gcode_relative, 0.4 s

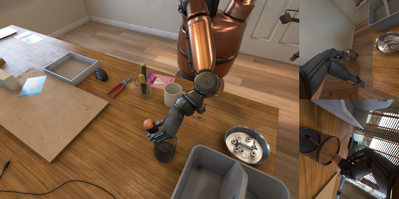R 611 -531 904, -38 -66 -64, 89 -46 -6, 26, tips 12 18 104, 17 57 105, 3 57 105, -11 56 102. L 594 -27 1032, 0 0 -100, -100 0 0, 81, tips 13 10 103, 18 -89 104, 3 -89 105, -11 -90 102. Camera 881 -596 1359, -67 14 -73, 25 97 -5

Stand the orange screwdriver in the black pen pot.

T1 G91 G1 X6.5 Y10.7 Z20.7 A0.0 B0.0 C0.0 S49.5
T1 M100 (thumb) 0.5 -24.7 1.2
T1 M100 (index) 0.2 22.9 1.2
T1 M100 (middle) -0.3 15.7 1.2
T1 M100 (ring) 0.1 20.4 0.0
